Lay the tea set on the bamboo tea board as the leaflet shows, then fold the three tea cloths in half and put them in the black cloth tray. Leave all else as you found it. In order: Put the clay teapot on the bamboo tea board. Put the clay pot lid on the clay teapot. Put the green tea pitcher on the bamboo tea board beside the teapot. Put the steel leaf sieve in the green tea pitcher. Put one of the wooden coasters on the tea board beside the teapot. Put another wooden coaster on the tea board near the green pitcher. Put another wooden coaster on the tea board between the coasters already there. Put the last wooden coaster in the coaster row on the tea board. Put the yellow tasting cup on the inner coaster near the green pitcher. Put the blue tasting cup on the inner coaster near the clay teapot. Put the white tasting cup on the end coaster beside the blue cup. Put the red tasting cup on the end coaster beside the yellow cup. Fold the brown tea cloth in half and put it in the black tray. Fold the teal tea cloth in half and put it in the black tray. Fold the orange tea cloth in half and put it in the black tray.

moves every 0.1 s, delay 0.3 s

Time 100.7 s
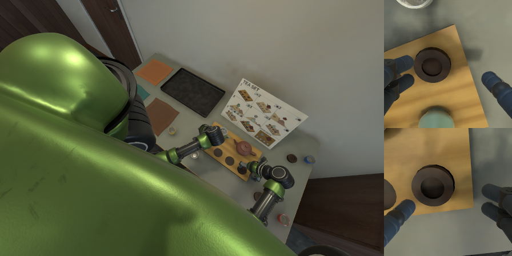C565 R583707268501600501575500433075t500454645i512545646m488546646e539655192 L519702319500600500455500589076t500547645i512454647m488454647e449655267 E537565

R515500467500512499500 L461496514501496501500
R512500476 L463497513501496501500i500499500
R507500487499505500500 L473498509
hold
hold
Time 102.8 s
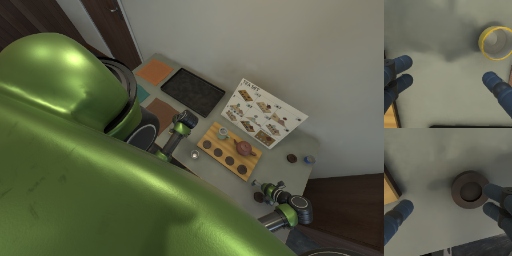C565 R598710242501600501561500421079t500452645i512547646m488547646e527653198 L483698333500600500423501564078t500548645i512453647m488453647e449652251 E537565

R502520492 L471501510500481501500
R501517495 L473501509500482501500
R501513498 L478500507500486501500
R501508500 L485500505501490500500
L492500502
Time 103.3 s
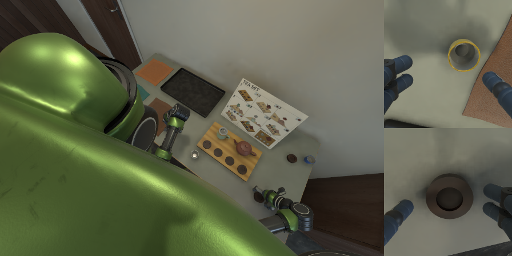C565 R601718236501600501563500422079t500452645i512547646m488547646e528653202 L470698338500600499408501539078t500548645i512453647m488453647e456654251 E537565

R500501500
L499500500500499501500
hold
hold
hold
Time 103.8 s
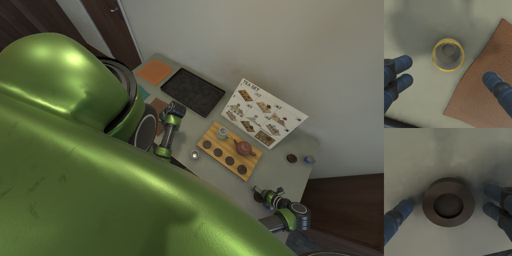C565 R601720236501600501563500422079t500452645i512547646m488547646e529654202 L465698340500600500404500528078t500548645i512453647m488453647e459654253 E537565

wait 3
L500499500
hold
hold
R499499500t500501500i500499500m500499500
Rt500505500i500496500m500496500
Rt500504500
R499499500t500505500i500495500m500495500
Rt500505500i500495500m500495500
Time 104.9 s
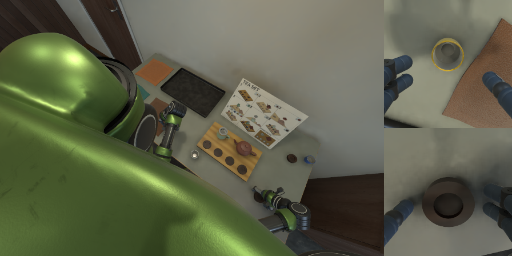C565 R601720236501600501563500422078t500452645i512547646m488547646e529654202 L465698340499600500404500527078t500548645i512453647m488453647e459654253 E537565

Rt500505500i500495500m500495500
Ri500497500m500497500
Ri500498500m500498500
Rt500504500i500497500m500497500
Ri500497500m500497500
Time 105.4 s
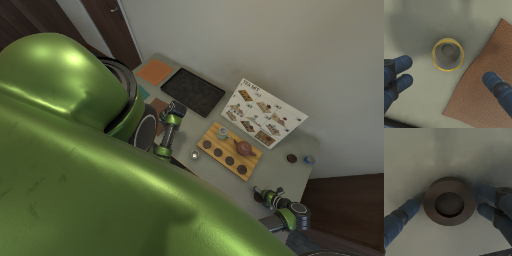C565 R601720236501600501563500422064t500459645i512540646m488540646e528653202 L465698340499600500404500527078t500548645i512453647m488453647e459654253 E537565

Rt500505500i500495500m500495500
Rt500505500i500495500m500495500
Rt500505500i500495500m500495500
Rt500505500i500495500m500499500
Rt500502500i500499500m500499500
Rt500505499i500496500m500496500
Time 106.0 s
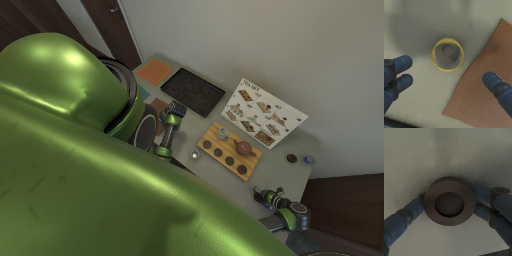C565 R601720236501600501563500422052t500465646i512534646m488535647e528653202 L465698340499600500404500527078t500548645i512453647m488453647e459654253 E537565

Rt500509498i500493499m500492499
Rt500510498i500492499m500491499
Rt500511498i500491499m500491499
Rt500510498
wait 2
R500497500
R500494501
R500487504
R499482507
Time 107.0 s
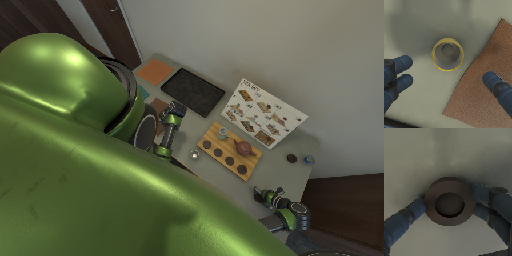C565 R601720236501600501563500422050t500467645i512533647m488534647e528653202 L465698340499600500404500527078t500548645i512453647m488453647e459654253 E537565

R496479514500499500500
R492479522500498500500
R489482530500496500500
R487485534500496500500
R486487537500495500500
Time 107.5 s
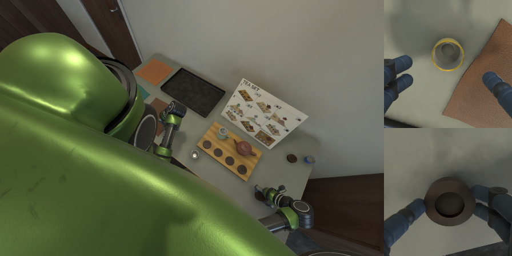C565 R600714239501600500563500422050t500467645i512533647m488535647e529653201 L465698340499600500404500527078t500548645i512453647m488453647e459654253 E537565

R485489539500495500500
R482491538501496500500
R477493536501496501500
R472495533501496501500
R469497531
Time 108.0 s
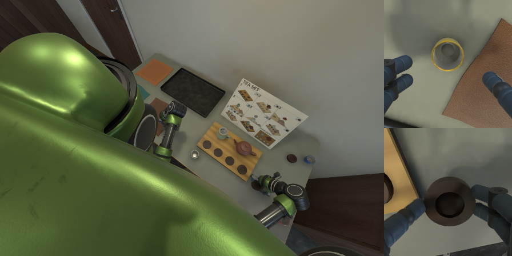C565 R595708254502600499568498427050t500467645i512533647m488535647e533654196 L465698340499600500404500527078t500548645i512453647m488453647e459654253 E537565

R467498529501497500500
R466499528501497500500
R466500529501497500500
R466501529501497501500
R466501530501497501500
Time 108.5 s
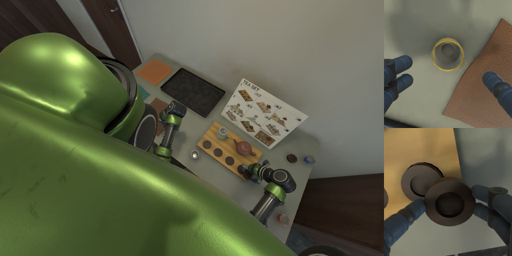C565 R583707267502600500571499430050t500467645i512533647m488535647e538654191 L465698340499600500404500527078t500548645i512453647m488453647e459654253 E537565

R466500530501497501500
R467500531501497500500
R467500530500497500500
R467500529500497501500
R466500528501497501500
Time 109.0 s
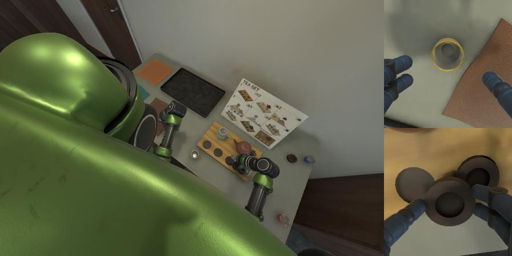C565 R569707280501600500574499433050t500467645i512533647m488534647e544655190 L465698340499600500404500527078t500548645i512453647m488453647e459654253 E537565

R465500529501497501500
R466500529501496500500
R468502528
R472504525500497501500
R479509519
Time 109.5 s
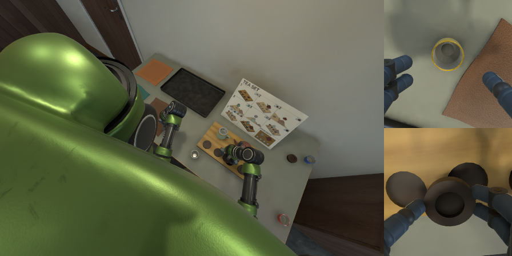C565 R555707293501600500577499437050t500467645i512533647m488534647e550656196 L465698340499600500404500527078t500548645i512453647m488453647e459654253 E537565

R486512513
R492513506501499500500
R496510502
R499506500
R500503499
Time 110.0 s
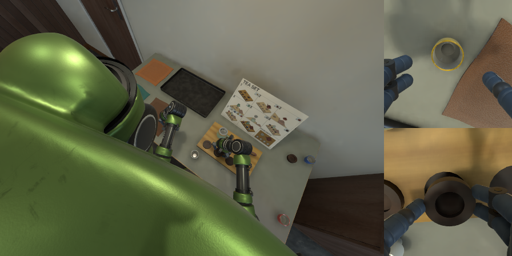C565 R545711301501600500579499439050t500467645i512533647m488534647e553657204 L465698340499600500404500527078t500548645i512453647m488453647e459654253 E537565

hold
hold
hold
hold
R499500498
hold
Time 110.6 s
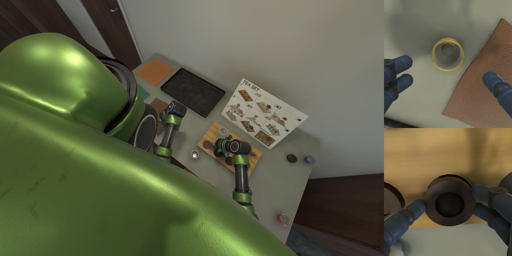C565 R545713302501600500580499440050t500467645i512533647m488534647e553657205 L465698340499600500404500527078t500548645i512453647m488453647e459654253 E537565

hold
R500500499
R500501499
R500502499
R500503499
R499503499
R499503500
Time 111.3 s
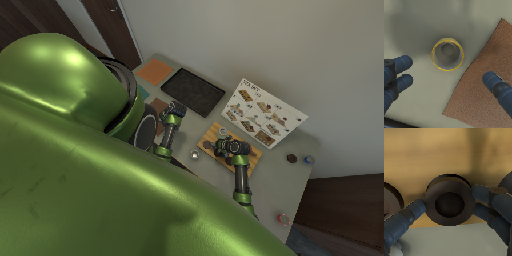C565 R544713302501600500580499440050t500467645i512533647m488534647e553657205 L465698340499600500404500527078t500548645i512453647m488453647e459654253 E537565

R499503500
hold
R500502499
R500502498
hold
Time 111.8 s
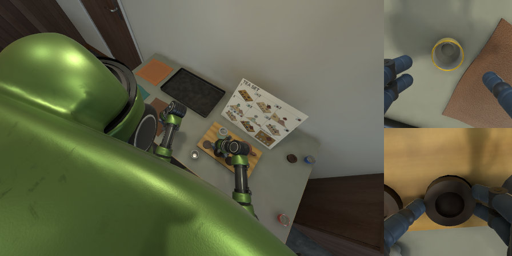C565 R544715302501600500580499440050t500467645i512533647m488534647e553657205 L465698340499600500404500527078t500548645i512453647m488453647e459654253 E537565

hold
R500501499
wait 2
Rt500507499i500494499m500493499
Rt500502500i500498500m500498500
Rt500499500i500501500m500501500
Rt500498500i500502500m500502500
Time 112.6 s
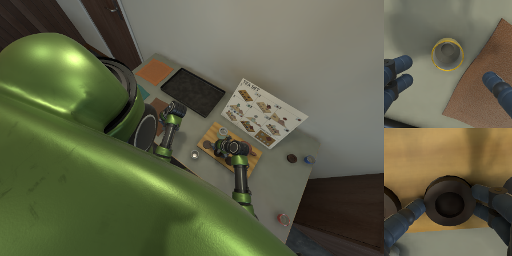C565 R544716302501600500580499440050t500467645i512533647m488534647e553657205 L465698340499600500404500527078t500548645i512453647m488453647e459654253 E537565

Rt500497500i500504500m500504500
Rt500498500
hold
Ri500503500m500503500
Rt500496500i500506500m500506500
Ri500507500m500507500
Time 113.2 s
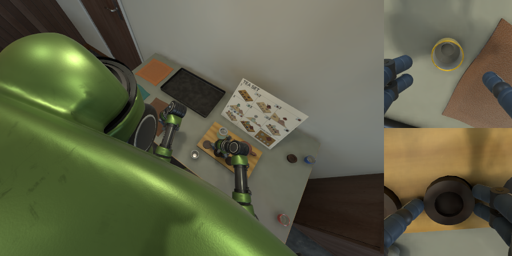C565 R544716302501600500580499440055t500464645i512535647m488536647e553657205 L465698340499600500404500527078t500548645i512453647m488453647e459654253 E537565

R500500499t500495500
Rt500496500i500505500m500505500
Rt500493500i500507500m500507500
R500499499t500495500
Rt500498500i500505500m500505500
R500496499i500502500m500501500
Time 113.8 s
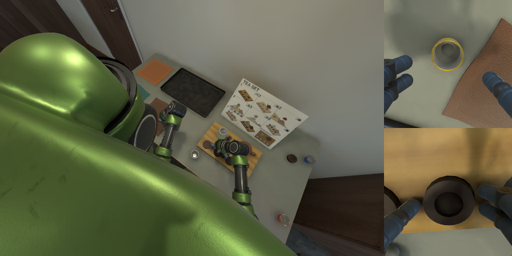C565 R544716302501600500580499440066t500459645i512542647m488543647e553657205 L465698340499600500404500527078t500548645i512453647m488453647e459654253 E537565

R500493499i500498500m500496500
R500488499i500497500
R499484499m500496500
R499481500i500498500
R499480499
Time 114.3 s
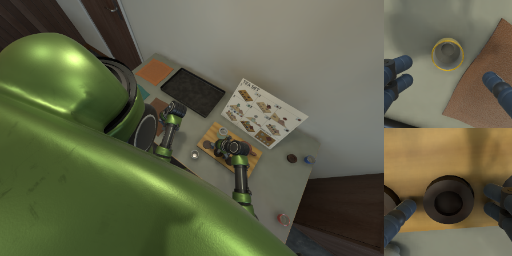C565 R544715302501600500580499440076t500455645i512547647m488548647e553657205 L465698340499600500404500527078t500548645i512453647m488453647e459654253 E537565

R499485500
hold
R500497499
hold
hold
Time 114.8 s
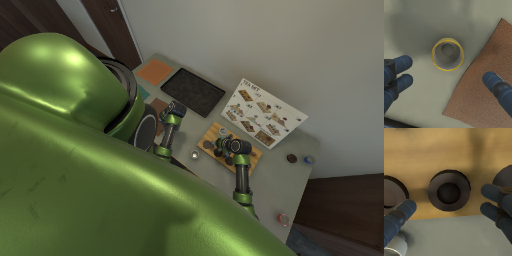C565 R544708302501600501580499440072t500455645i512544647m488544647e553657205 L465698340499600500404500527078t500548645i512453647m488453647e459654253 E537565

hold
R503499497
R508497494500501500500t500499500
R516495488500502500500
R524492483500503500500i500501500m500501500
R532489478500503500500
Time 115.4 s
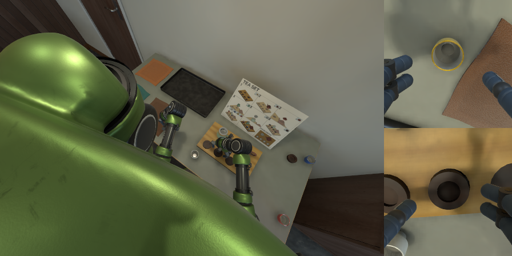C565 R544707301501600500580499440072t500455645i512544647m488544647e553657205 L465698340499600500404500527078t500548645i512453647m488453647e459654253 E537565

R539486474500503500500t500499500
R542484472500504500500i500501500m500501500
R544484472500504500500t500498500i500501500m500502500
R544486473500504500500
R545488473499505499500i500501500
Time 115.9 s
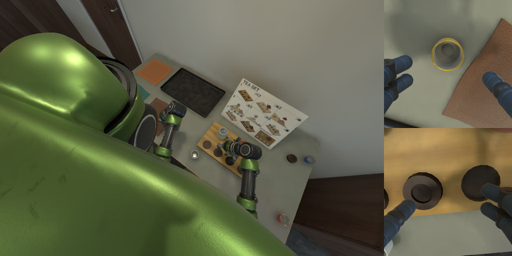C565 R555704295501600501578500437074t500454645i512545647m488545647e551656199 L465698340499600500404500527078t500548645i512453647m488453647e459654253 E537565

R547491476499506499500i500501500
R549494479499507499500
R550497481500508499500
R551499482500508499500i500501500
R551500482499508500500
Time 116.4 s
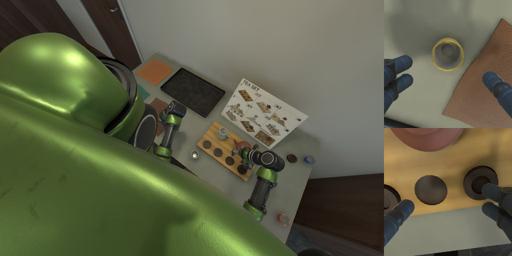C565 R573698284500600501573500432076t500453645i512546647m488546647e547656196 L465698340499600500404500527078t500548645i512453647m488453647e459654253 E537565

R550500482499508500500
R551500482499509499500
R551500482500509499500t500499500i500501500m500501500
R552499484500509499500
R552500486500508499500
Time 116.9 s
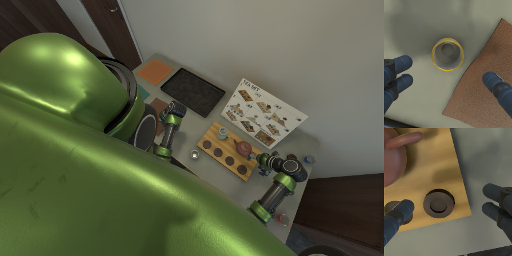C565 R594698277500600501565501424077t500453645i512546647m488546647e547656202 L465698340499600500404500527078t500548645i512453647m488453647e459654253 E537565

R551501491499508499500
R550503497499508499500
R549504507499508500500
R549505515500508500500
R548506521500507499500
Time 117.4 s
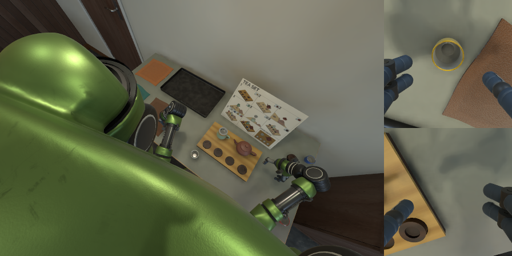C565 R614698271500600501556501417078t500452645i512547647m488547647e555657209 L465698340499600500404500527078t500548645i512453647m488453647e459654253 E537565

R548507523500507499500
R548508524500507499500
R548508524500507499500
R547508525500507499500
R545508525501507499500
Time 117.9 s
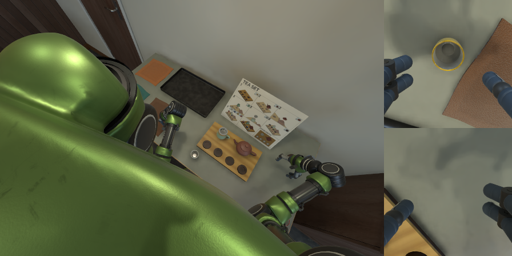C565 R637701277500600500546500411078t500452645i512547647m488547647e571654218 L465698340499600500404500527078t500548645i512453647m488453647e458654253 E537565

R544508524501507499500
R543510522501507499500
R536516517500506499500
R527524513500505499500
R515531507
